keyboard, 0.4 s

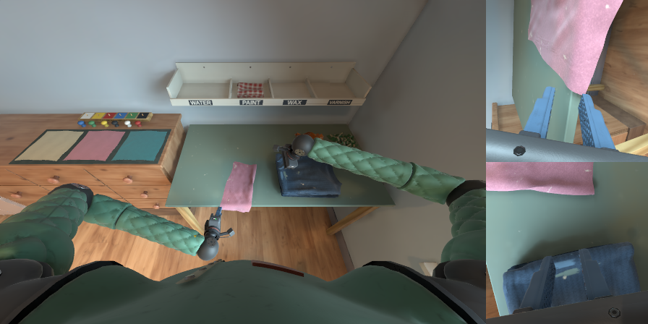R 194 678 511, -25 94 24, -5 -26 96, 30. L -122 824 309, 10 46 88, -9 89 -45, 30. Base. Head 0 52. Camera 1622, 0 79 61, 100 0 0

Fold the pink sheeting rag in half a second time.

L> a2 f30 s7 i9 z4
